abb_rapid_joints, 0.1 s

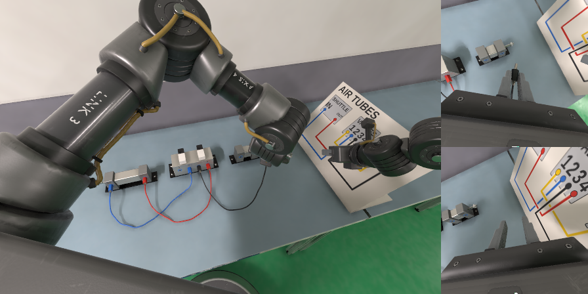R joints 101 50 -121 117 -35 -34 -51, 592 -276 177, 64 17 -75, 26 -97 0, 32. L joints 107 -13 -118 102 -64 -25 14, 534 -64 190, 58 -11 -81, -18 -98 1, 14. Torso joints 778. Base. Head 12 50. Camera 127 15 670, 64 13 -76, 20 -98 0
T_ROB_R: MoveAbsJ [100.5,49.5,-121.3,117.0,-35.4,-33.9,-50.7], vmax, fine, tool0;
T_ROB_R: g_MoveTo 32.4;
T_ROB_L: MoveAbsJ [107.4,-12.5,-118.1,101.8,-63.7,-24.8,14.4], vmax, fine, tool0;
T_ROB_L: g_MoveTo 14.4;
Set_torso [778.2];
Set_base [0.0,0.0,0.0];
Set_head [11.5,49.5];

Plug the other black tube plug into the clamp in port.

T_ROB_R: MoveAbsJ [100.3,49.4,-121.3,116.8,-35.2,-33.9,-50.8], vmax, fine, tool0;
T_ROB_L: MoveAbsJ [99.9,-17.1,-116.6,87.2,-62.8,-28.4,3.1], vmax, fine, tool0;
T_ROB_L: g_MoveTo 0.4;
Set_base [-0.1,0.0,0.0];
Set_head [11.4,49.5];
